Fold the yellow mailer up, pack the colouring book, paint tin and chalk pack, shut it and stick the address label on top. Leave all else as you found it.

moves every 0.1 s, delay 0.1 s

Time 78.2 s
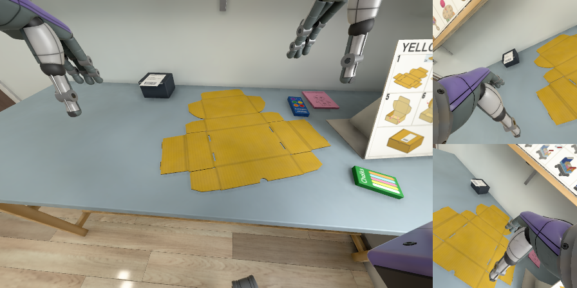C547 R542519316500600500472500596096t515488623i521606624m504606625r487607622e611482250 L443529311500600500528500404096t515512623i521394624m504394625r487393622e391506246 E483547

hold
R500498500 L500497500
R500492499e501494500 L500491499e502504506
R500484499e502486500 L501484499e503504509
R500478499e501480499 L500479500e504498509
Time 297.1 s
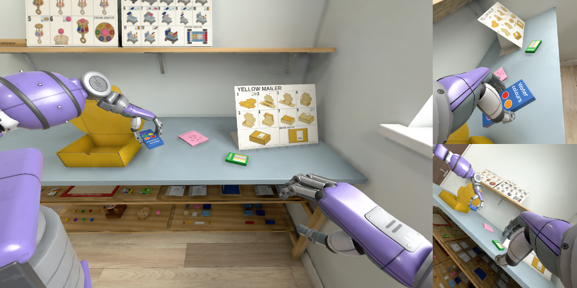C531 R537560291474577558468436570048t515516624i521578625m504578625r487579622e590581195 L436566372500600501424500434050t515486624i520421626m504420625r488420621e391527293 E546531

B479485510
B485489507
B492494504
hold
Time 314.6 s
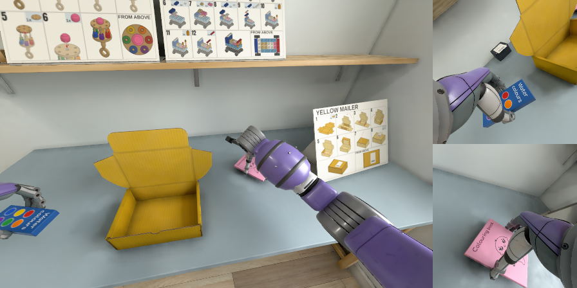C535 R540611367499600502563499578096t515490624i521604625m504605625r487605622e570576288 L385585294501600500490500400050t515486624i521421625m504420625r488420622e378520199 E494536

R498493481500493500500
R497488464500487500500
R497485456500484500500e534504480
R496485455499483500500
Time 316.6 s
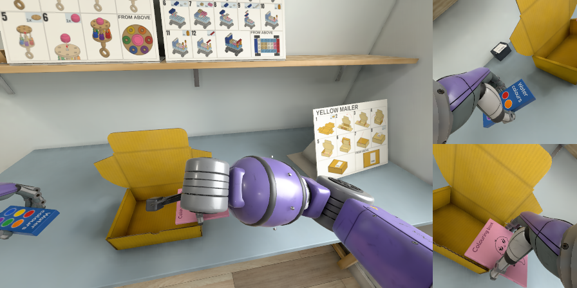C535 R486591310499600500485500599096t515490624i521604625m504605625r488604622e563569294 L385585294500600500490500400050t515486624i521421625m504420625r488420622e378520199 E494536

R452500498e459467516
R455501499e461468511
R460504501e465475506
R467509503e471490500
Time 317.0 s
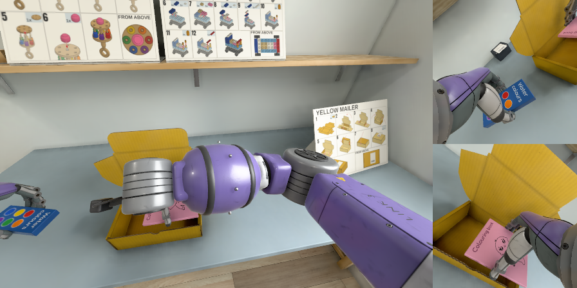C535 R465591310499600499485500599096t515490624i521604625m504605625r488604622e545555301 L385585295500600500490500400050t515486624i521421625m504420625r488420622e378520199 E494536

R478516504e483503497
R487523504
R494528503
R498529502
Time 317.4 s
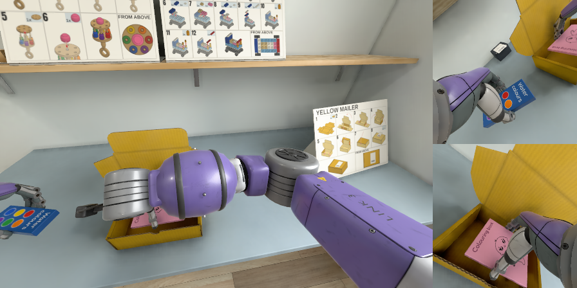C535 R457600311499600499485501599096t515490624i521604625m504605625r488604622e536554300 L385585294500600500490500400050t515486624i521421625m504420625r488420622e378520199 E494536

R500529501t501532504i499482504r500495501
R501526500
R501519500
R501514500
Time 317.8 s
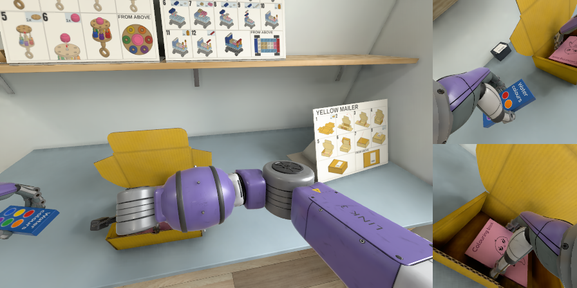C535 R456611312499600499485501599096t515490624i521604625m504605625r488604622e536561298 L385585294501600500490500400050t515486624i521421625m504420625r488420622e378520198 E494536

R500507500
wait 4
Rt499529504i500484504m500493500
Rt499525504i500487503m500494500r500496501 Lt500482497r499501500
R500501500t499518503i500491502m500496500r500497501
Rt500506501i500497501m500499500r500499500
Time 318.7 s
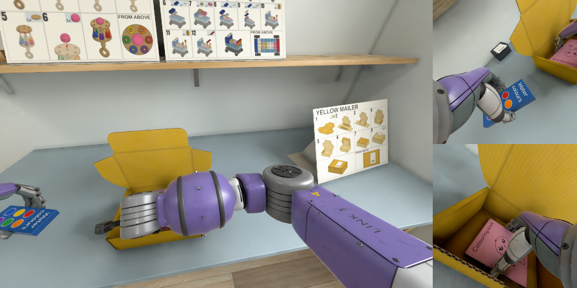C535 R456614312498600500485500599096t515490624i520604625m504605625r487604622e536563297 L385585294501600500490500400050t515486624i521421625m504420625r488420622e378520199 E494536

Rt500501500i500501500m500501500r500501500
Rt501500500i500502499m500502500r500502500
Rt500499500i500502499m500502500r500502499
Rt500499500i500503499m500503500r500503499
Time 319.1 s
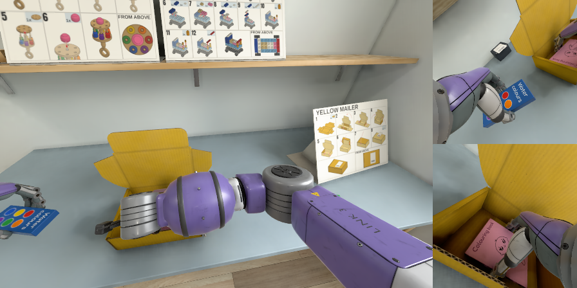C535 R456614312498600500485500599096t515488623i520605624m504606625r487605622e537563297 L385585294501600500490500400050t515486624i521421625m504420625r487420622e378520199 E494536

Rt500498499i500505498m500503499r500503499
Ri500505497r500501499
Ri500502498
Ri500501499r500501500
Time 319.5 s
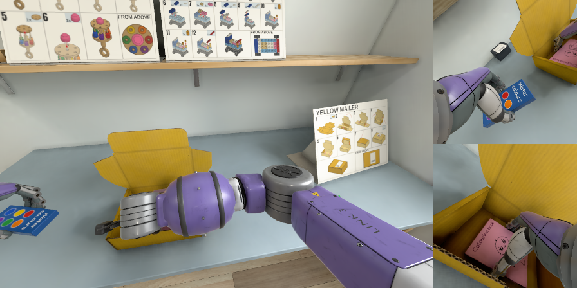C535 R456614312498600499485500599096t515485622i520607623m504609624r487608621e536563297 L385585294501600500490500400050t515486624i521421625m504420625r487420622e378520199 E494536

Ri501503499
Ri501505498r500501500
R500498500i501503498
R500492500i500501499
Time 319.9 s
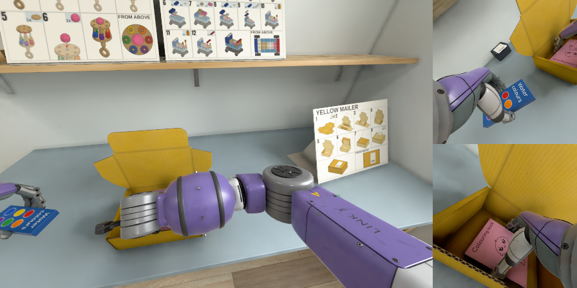C535 R456614312498600499485500599096t515485622i521608623m504609624r487609621e536563297 L385585294501600500490500400050t515486624i521421625m504420625r487420622e378520199 E494536

R500485500i500501499
R500476500
R500469499
R501466497
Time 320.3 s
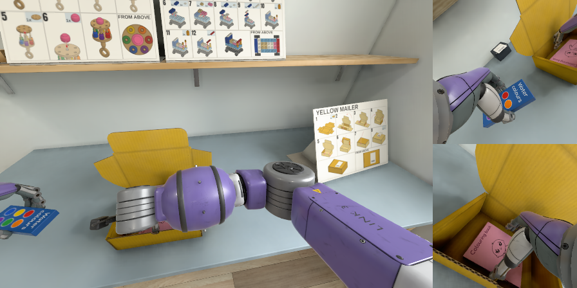C535 R456608312498600499485500599096t515485622i521605624m504609624r487609621e536561298 L385585294501600500490500400050t515486624i521421625m504420625r487420622e378520199 E494536

R501466495i500504498
R501465494e496478506
R504468494e499468508
R522479497e519467510
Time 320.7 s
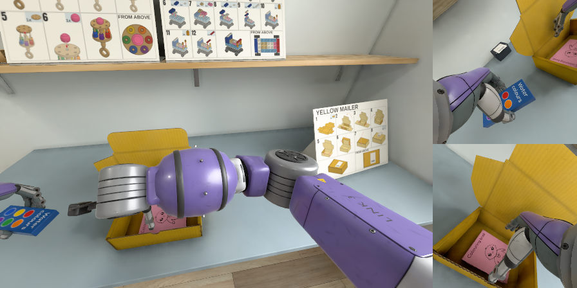C535 R457592310498600500485500599096t515485622i521605625m504609624r487609621e535553301 L385585294501600500490500400050t515486624i521421625m504420625r487420622e378520199 E494536

R542491501e540479508
R552497503e549493503
R551498503e551498499
R552498503e553499495
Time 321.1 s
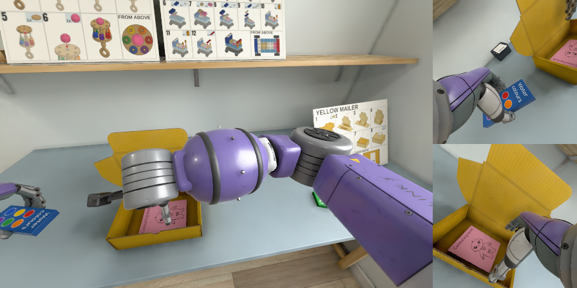C535 R472587310498600500485500599096t515485622i521605625m504609624r487609621e550544304 L385585295501600500490500400050t515486624i521421625m504420625r487420622e378520198 E494536

R551498502e553498491
R552498502e554497486
R550498503500501500500t500501501i500503499m500499501e553496482 L500499500500500501500
R550500503e552495477 L500500500
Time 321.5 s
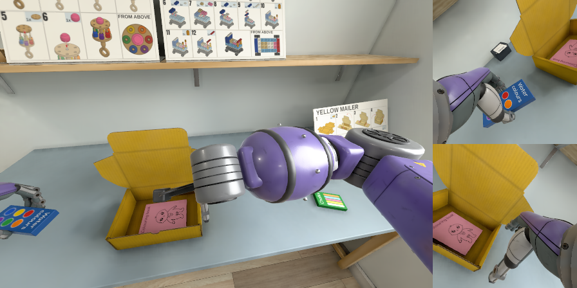C535 R494585311498600500485500599096t515485622i521605625m504609624r487609621e574543300 L385585294501600500490500401050t515486624i521421625m504420625r487420622e378520198 E494536

R550501503500502499500t500502501i500502499m500498501r500499501
R551501503500503499500
R551502504499503499500i500499500r500497501
R551503507499503499500t500502501m500498501
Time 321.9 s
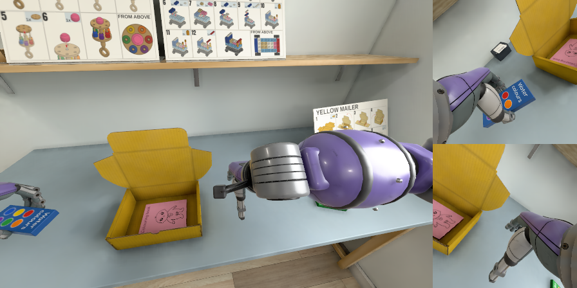C535 R516585312498600500488500599096t515487623i521604625m504608625r487608621e597542288 L385585294500600500490500401050t515486624i521421625m504420625r487420622e378520198 E494536

R549503508500503500500i500502500m500497501r500498500
R551504506500503500500t500504501i500501500m500499500r500499500e537490452
R551503503500503499500t500502501i500501500m500498500r500498500
R551503500500504499500t500503501i500499501m501500500
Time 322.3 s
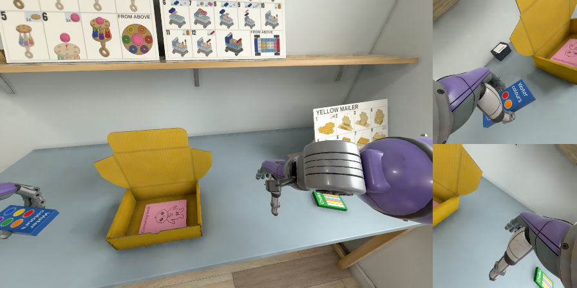C535 R539587314499600500492500600096t515489624i521603625m504605626r487606622e615539268 L385585294500600500490500401050t515486624i521421625m504420625r487420622e378520198 E494536

R552504498500504500500t500501500m500497500r500498500
R550503499500503500500
R550503502500503499500t500501500i500499500m500498500r500498500
R550503503500504499500m500498500
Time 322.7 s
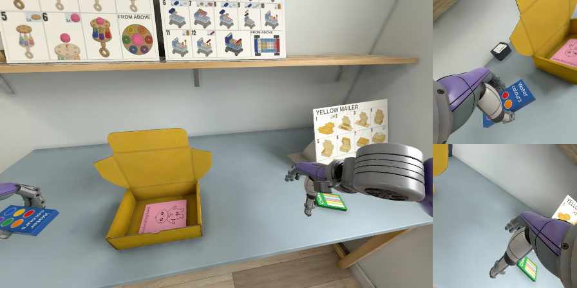C535 R562588314499600500497500600095t516492624i521602625m504603625r487603622e625535246 L385585295500600500490500401050t515486624i521421625m504420625r487420622e378520199 E494536

R552503503500504500500t499502500i500498500m500497500r500498500
R551503503500503500500t500505501i500498501m500499500
R548503503500503499500t500501500i500499500m500499500e502495475
R528501502
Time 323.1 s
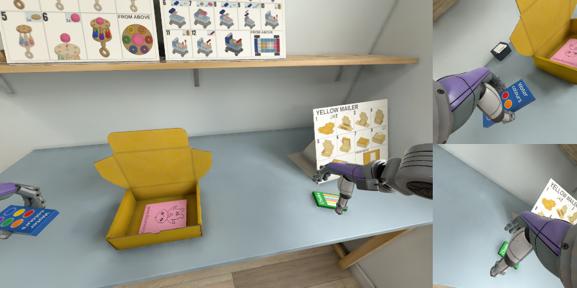C535 R584590316500600499502501600091t515494624i520600626m504600625r487601622e627530230 L385585295500600500490500401050t515486624i521421625m504420625r487420622e378520199 E494536

R509500500501501500500
hold
R500500500
L503501500
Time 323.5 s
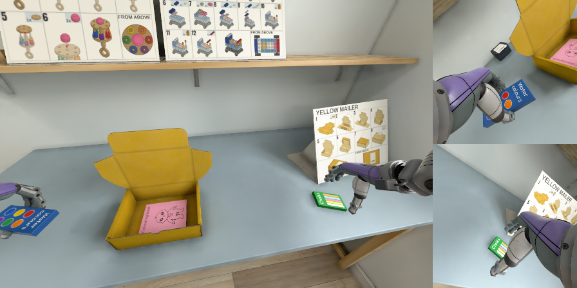C535 R591590316500600500504500600090t515494624i520599625m504600625r487601622e627530226 L385585295500600500490500401050t515486624i521421625m504420625r487420622e378520199 E494536

L520508499500498500500
L538515499500496500500e498505505
L548514503500496500500
L550507507500496500500
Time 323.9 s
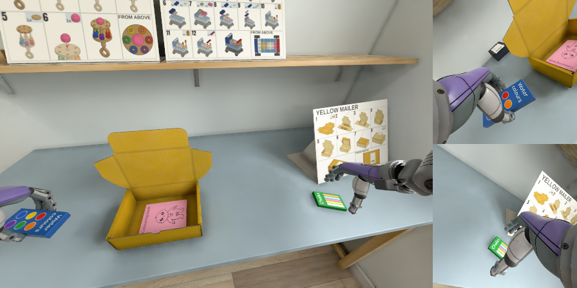C535 R592590316500600500504500600090t515494624i520599625m504600625r487601622e627530226 L393589294500600500493500400050t515486624i521421625m504420625r487420622e377521200 E494536

L550502510500495500500
L550499512500495500500
L549498513500495499500
L551497513500495499500
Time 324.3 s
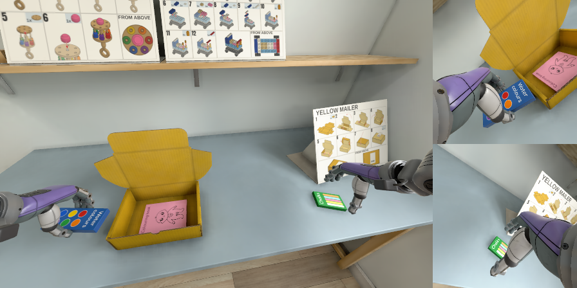C535 R591590316500600500504500600090t515494624i520599625m504600625r487601622e627530226 L415591298500600500500500400050t515486624i521421625m504420625r487420622e375530211 E494536

L550497514500495500500
L551498516500495500500e514536562
L549499514500496500500e522532561
R500500500 L549499510500496500500e529530559
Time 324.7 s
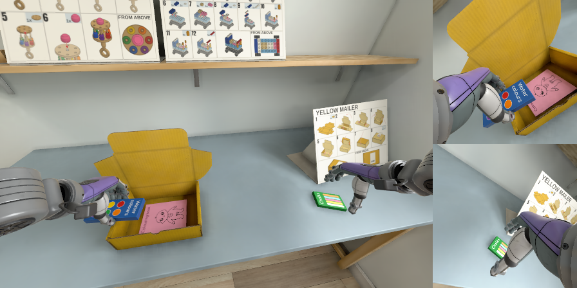C535 R591590316500600500504500600090t515494624i520599625m504600625r487601622e627530226 L437590304500600500508500400050t515486624i521421625m504420625r487420622e378546234 E494536

L543503509500496500500e529526549
L534508511500497500500e527520538
L521516511500498500500e519515522
L511523509e512513509
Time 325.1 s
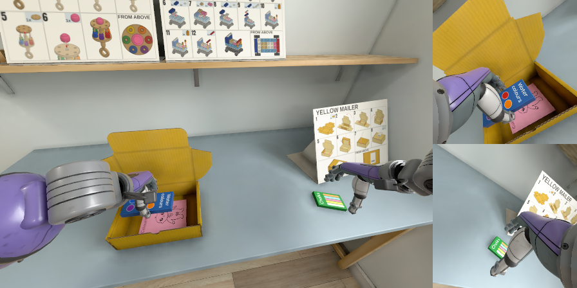C535 R591590316500600500504500600090t515494624i520599625m504600625r487601622e627530226 L455591309500600500514500401050t515486624i521421625m504420625r487420622e389557256 E494536

L504527505500500500500e505513498
L501529503t500482497i499512498m501506498r501501500e502512494
L500528501e501510494
L500525500
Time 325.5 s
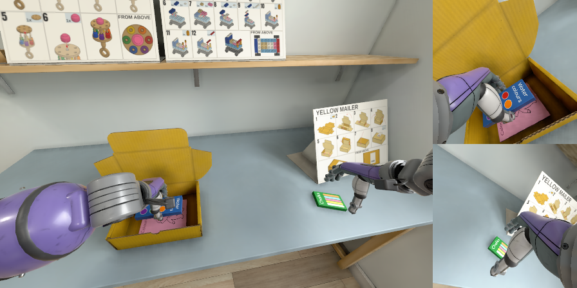C535 R591590316500600500504500600090t515494624i520599625m504600625r487601622e627530226 L459602312500600500515500401050t515486624i520421625m504421625r487420622e393563257 E494536

L500520500
L500514500
L500507499
hold
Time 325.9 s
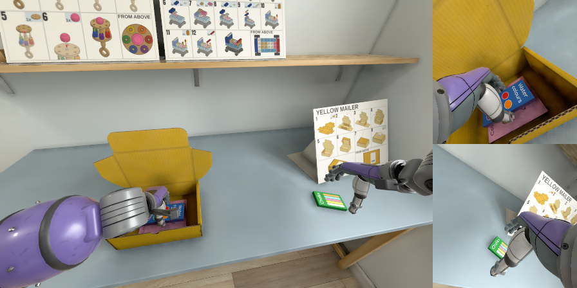C535 R591590316500600500504500600090t515494624i520599625m504600625r487601622e627530226 L459611312500600500514500401050t514486624i520422625m505421624r488420622e393566255 E494536

hold
Lt501484498i500510498m500505499
Lt501485498m500504499
Lt500492500i500505500m500502500
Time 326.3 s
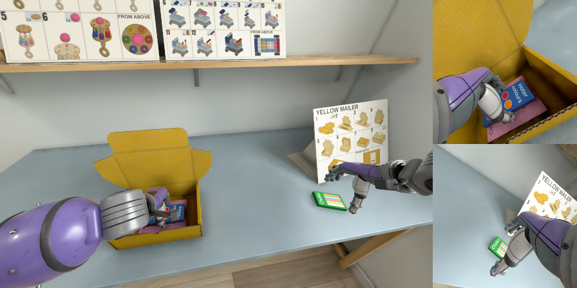C535 R591590316500600500504500600090t515494624i520599625m504600625r487601622e627530226 L459612312500600500514500401050t514486624i520422625m504421624r488420622e393566255 E494536

Lt499500500i500500501m501500500r500499500
Lt500501500i500499500m500499500
Lt500501500i500498500m500498500r500498500
Lt500501500i500498500m500498500r500497500
Lt500502500i500497500m500497500r500496500
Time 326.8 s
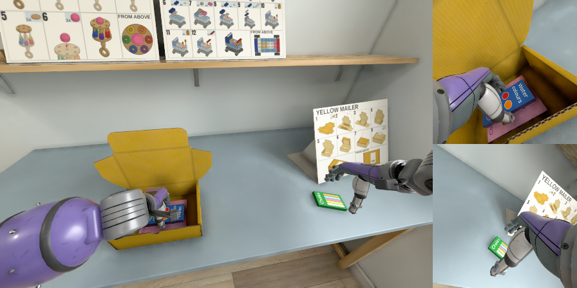C535 R591590316500600500504500600090t515494624i520599625m504600625r487601622e627530226 L459612312500600500514500401054t514489624i520420625m505419625r488419622e393566255 E494536

Lt500503500m500498500
Li500497500
Lt501505500i500495500m500496500r500496500
Lm499495501
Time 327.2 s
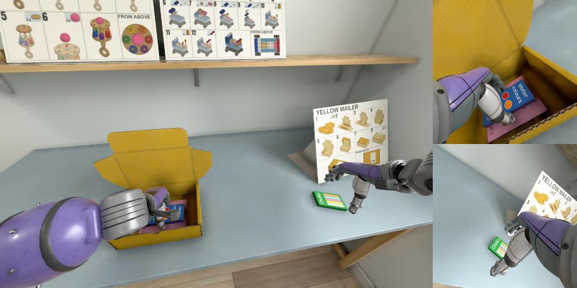C535 R591590316500600500504500600090t515494624i520599625m504600625r487601622e627530226 L459612312500600500514500401060t514491625i520417625m505417625r488415622e393566255 E494536

Lt501502500
hold
L500497500
L500490501
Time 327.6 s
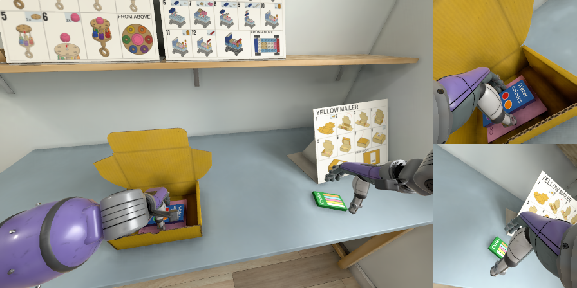C535 R591590316500600500504500600090t515494624i520599625m504600625r487601622e627530226 L459612312500600500514500401067t515494625i520413625m504412626r488411622e393566255 E494536

L500480501
L500472500
L500468498
L501469495i501500500e499486508
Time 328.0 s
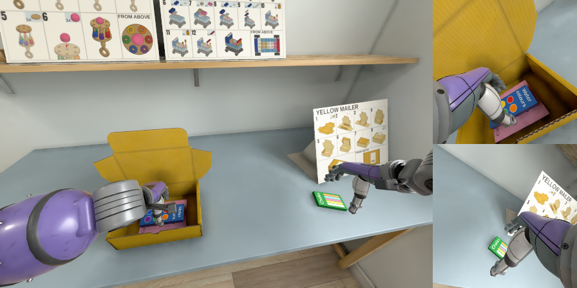C535 R591590316500600500504500600090t515494624i520599625m504600625r487601622e627530226 L459603312500600500514500401068t515494625i520412625m504412626r488411622e393563257 E494536

L501469494e499485508
L501470494e501487508
L501478495e501491506
L501489497
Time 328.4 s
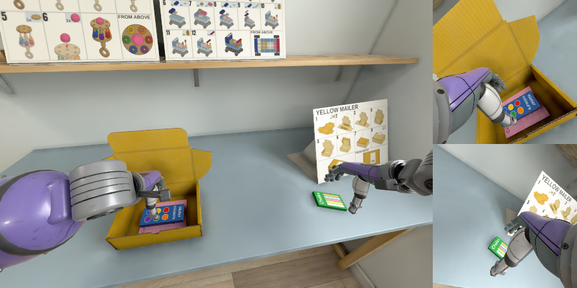C535 R591590316500600500504500600090t515494624i520599625m504600625r487601622e627530226 L459590310500600500515500401067t515494625i521412625m504412626r488411622e392558260 E494536

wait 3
Ri501501500
Rt500498500i501502500m500501500
Rt500496499i500504499m500503500r500502500
Rt500495499i500505499m500505500r500504500
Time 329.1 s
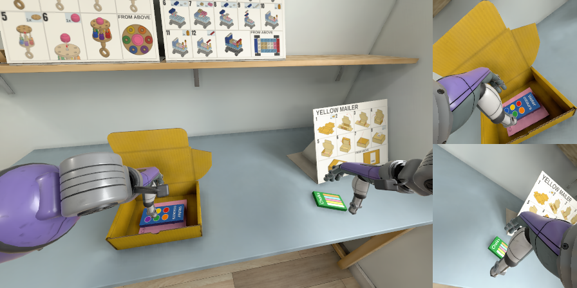C535 R591590316500600500504500600093t515493624i521601625m504601625r487601622e627530226 L459587309500600500514500401067t515494625i521412625m504412626r488411622e393557261 E494536

Rt500496499m500505500r500505500
hold
hold
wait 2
R503503504500502500500t500502501i500498501m500498500r500498500 L478498496501503497500t500498500i500501500m500501500r500501500
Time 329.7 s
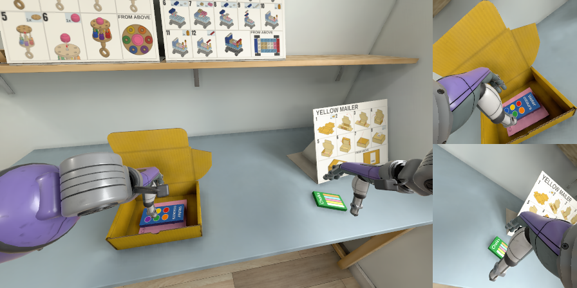C535 R591590316500600500504500600096t515488623i521606624m504606625r487607622e627530226 L459587309500600500514500401067t515494625i521412625m504412626r488411622e393557261 E494536

R506506509500504500500t500505501m500497500 L456496490502507495500t500493500i500504500m500502499r500502500
R506507510500504500500i500496501m500495500r500495500 L447494485503508494500t500498500i500501500m500501500
R507507510500504500500t500509502m500499500r500495500 L449494485503508493500t500494500i500504500m500503500r500502500
R508507511500504500500t500502501i500497500m500499500r500499500 L451494486502509491500t500501500i500501500m500502500
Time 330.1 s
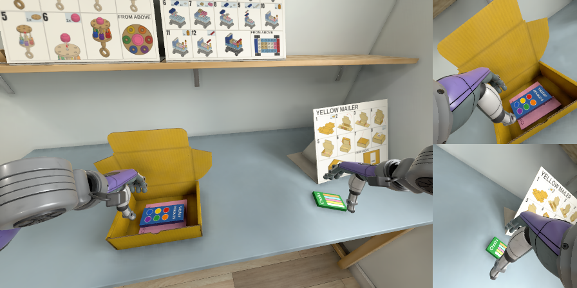C535 R594592319500600500508500600096t515492624i521603625m504603625r487603622e627531229 L445586305506600502507502400061t515490625i521415625m504413625r488413622e380548239 E494536

R507507511500504500500t500502500i500495500m500495500r500495500 L452493486502509490500t500499500i500502500m500502500r500502500
R507506510500505500500t500500499i500495500m500495500 L455492488501508488500t500498500i500502500r500503500
R507506510500504499500i500495500m500495500 L455492490500507487500t500499500m500502500r500501500e505468457
R507506509500504499500t500503500i500496500m500495500r500496500 L457493492500506486500t500499500m500501500r500504500e505485470
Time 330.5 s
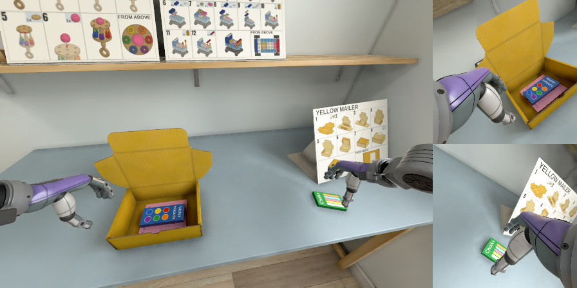C535 R597595324499600500515500599086t515497625i521596625m504598625r487597622e627532233 L424583299521598502493504400058t515489625i521417625m504416625r488415622e375527209 E494536

R506506509500504500500t500502500i500499500m500499500 L457493492500506486500t500501500r500502500e504495480
R504504506500503500500t500510501i500495501m500498500 L459493492500507485500t500496500i500504500m500505500r500505500e502503490
R502502503t500502500i500499500m500498500 L459492491500508484500
Rt500505500i500497500 L472494494501506489500t500500499i500501500m500501500
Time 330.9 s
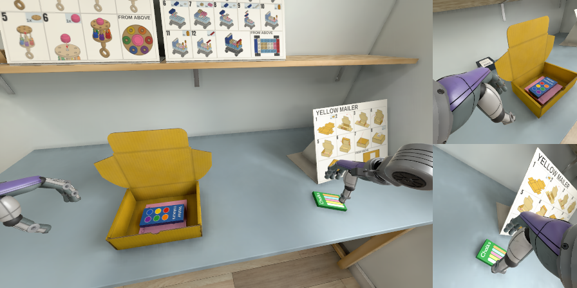C535 R599598327500600499520501598078t515500625i521592626m504595625r487594622e626533237 L406580296542591499485506401054t515488625i521419625m504418625r488419622e377524200 E494536

Rt500497499i500502499 L489497498t500494499i500504499m500502499
Rt500498500 L499500500500501499500t500501500i500501500m501500500
Rt500498500i500502500 L501500500t500495500i500503500m500502500
Lt500501500i500499500
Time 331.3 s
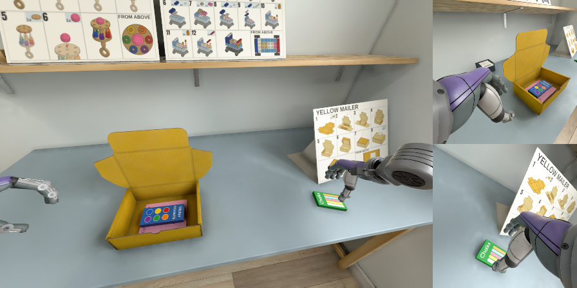C535 R599597328500600500520500598076t515501625i521592625m504593625r487594622e626533237 L399578294551586498481509402046t515483624i521423625m504421625r488421622e377526200 E494536

hold
R501509499
R504522498
R504529499
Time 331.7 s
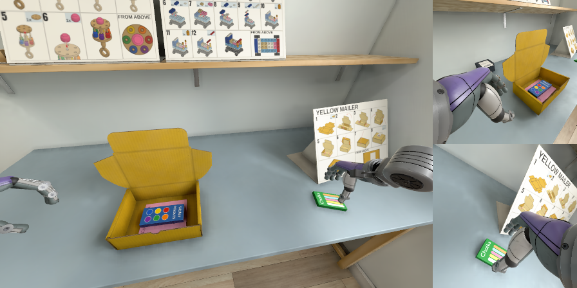C535 R600600327500600500520500598077t515501625i521593626m504593625r487594622e626533237 L399578294551586498480509402047t515484624i521423625m504422625r488421622e377526200 E494536

R503529499500499500500m500499500r500499500
R502525499t500502500i500499500
R500517500t500499500i500500499
R500513499t500501500i500500499r500497500
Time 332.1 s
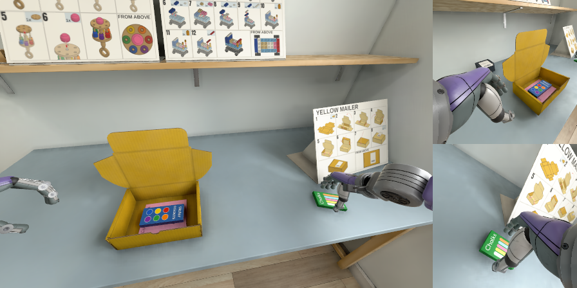C535 R601612327500600500519500598075t515502625i521592625m504592625r487593622e626535239 L399578294551586498480509402047t515484624i521423625m504422625r488421622e377526200 E494536

R501509500t500506500i500497500m500498500
R500505500t500502500m500497500
Rt500502500i500495501m500498500r500499500
Rt500508500i500493500m500496500
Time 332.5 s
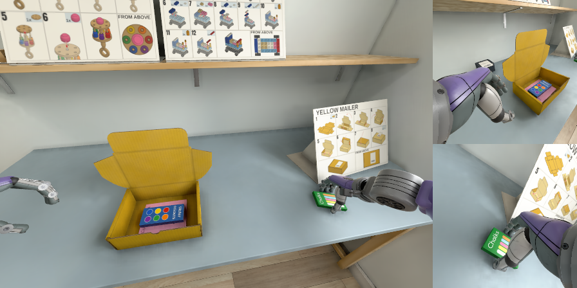C535 R601615327500600500519500598070t515505625i521589625m504591625r488590622e626536240 L399578294551586498480509402047t515484624i521423625m504422625r488421622e377526200 E494536

Rt500513500i500491500m500495500r500497500
Rt500513500i500491500m500494500
Rt501514499i500494500m500493500
Rt501506499r500490500
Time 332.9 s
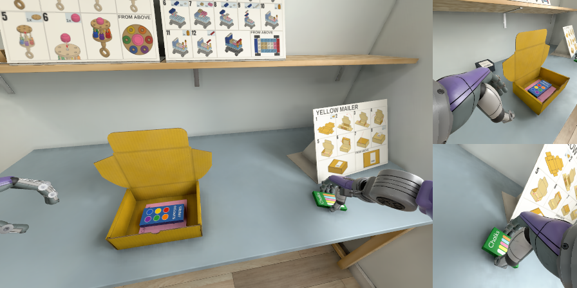C535 R601615327500600500519500598057t515512625i521582625m504586625r488588622e626536241 L399578294551586498480509402047t515484624i521423625m504422625r488421622e377526201 E494536

Rt500497500i500499500m500499500r500491500
Rt500498500m500501500r500499500
R500502500t500501500m500502500r500506500
Rt500499500m500500501r500500499
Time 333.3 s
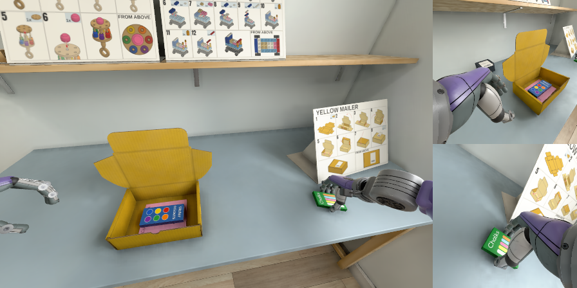C535 R601615327500600500519500598057t515510625i521581625m504584625r487582622e626536240 L399578294551586498480509402047t515484624i521423625m504422625r488421622e377526200 E494536

Rt500507500i500496500m500497500r500499500
Rt500513499i500492500m500495500
Rt501518498i500490499m500495499r500498500
hold
Rt501518497i500487498m500494499r500497500
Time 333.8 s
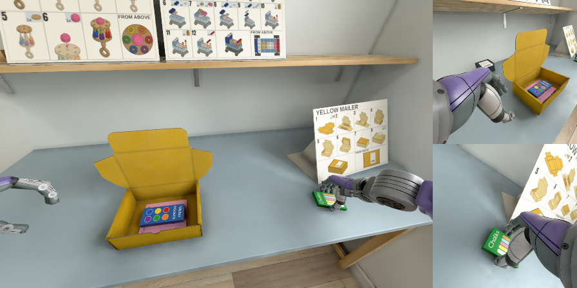C535 R601615327500600500519500598053t515513625i521581626m504582625r488582622e626536240 L399578294551586498480509402047t515484624i521423625m504422625r488421622e377526200 E494536

hold
R500500500
R500497499
R500494500
R500490500
R500486500
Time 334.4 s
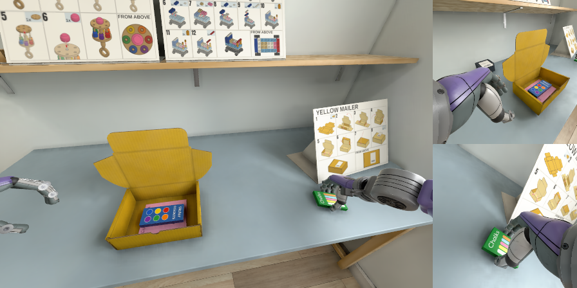C535 R601614327500600500519500598053t515512624i521580625m504581625r487581622e626535240 L399578294551586498480509402047t515484624i521423625m504422625r488421622e377526200 E494536

R500485500
R500491500
hold
hold
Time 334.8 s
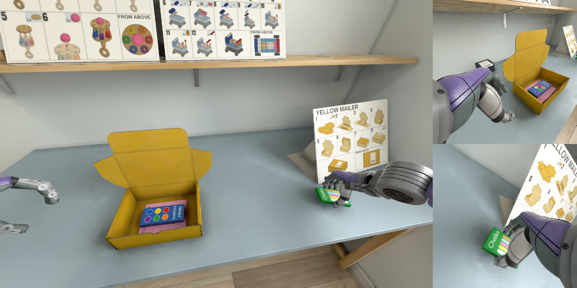C535 R601609327500600500519500598053t515512624i521580625m504581625r487581622e626534238 L399578294551586498480509402047t515484624i521423625m504422625r488421622e377526200 E494536

R496481499
R490463498
R478465494500498500500
R465477491500497500500
